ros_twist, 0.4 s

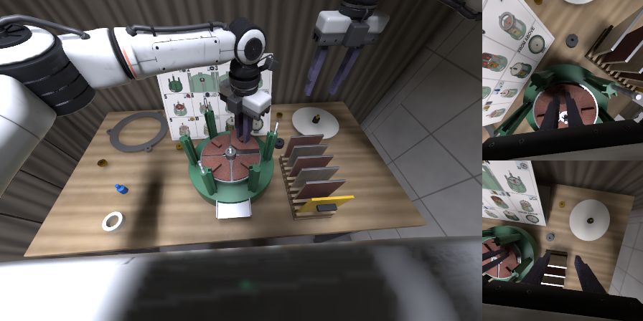R 555 -253 258, 0 0 -100, 2 -100 0, 62. L 490 -29 143, 0 0 -100, -70 -72 0, 15. Base. Head -3 56. Camera 141 -4 526, 56 -3 -83, -5 -100 0

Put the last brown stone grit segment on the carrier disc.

right_twist: {linear: {x: 0.000, y: 0.000, z: 0.000}, angular: {x: 0.00, y: 0.00, z: 0.00}}
right_gripper: {position: 0.062}
left_twist: {linear: {x: 0.001, y: 0.001, z: -0.042}, angular: {x: 0.00, y: 0.00, z: 0.00}}
left_gripper: {position: 0.001}
cmd_vel: {linear: {x: 0.000, y: 0.000}, angular: {z: 0.000}}
head: {pan: 0.00, tilt: 0.00}
